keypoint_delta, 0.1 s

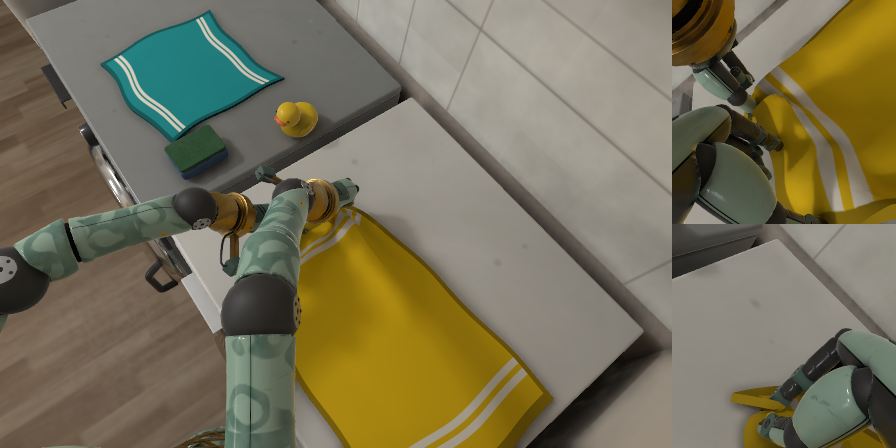R 37 695 368, -4 100 7, 82 -1 57, 0, tips 12 24 104, 15 35 102, 5 38 53. L -52 696 301, 10 99 -12, -79 1 -61, 42, tips 13 -5 104, 13 -84 106, 5 -37 62. Camera 710, 5 90 44, 100 -6 0

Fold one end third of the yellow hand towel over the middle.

R500501501501500499501500499t505534484i507472478m500500500 L503506502503500504495500499t499496500i500498500m500500500
